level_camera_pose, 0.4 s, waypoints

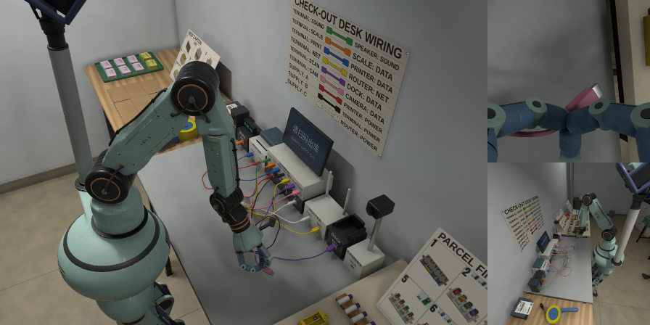R 57 1019 741, 42 85 -33, -20 -27 -94, 1, tips 0 -9 132, 6 3 129, -7 6 133. Base. Camera 1112, 0 63 77, 100 0 0
R514755435542585467480473406001t500500500i500500500m500500500 B500500500

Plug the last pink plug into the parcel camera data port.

R532756432553583486518473406000t500507496i497499498m509493493
